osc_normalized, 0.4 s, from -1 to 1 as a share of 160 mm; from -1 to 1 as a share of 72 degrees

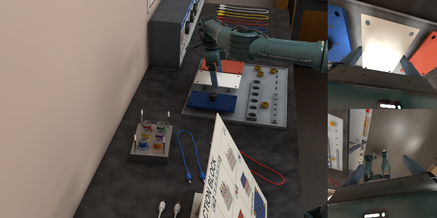R 382 -165 327, 0 0 -100, 0 -100 0, 110. L 537 384 48, -11 -17 -98, 83 -56 0, 105. Base. Camera -882 1143 889, 79 -31 -52, -35 -94 2

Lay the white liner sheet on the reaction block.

[0.000, 0.000, 0.000, 0.000, 0.000, 0.000, -1.00, -0.275, 0.325, 0.271, -0.001, 0.005, -0.168, -0.78, 0.000, 0.000, 0.000]
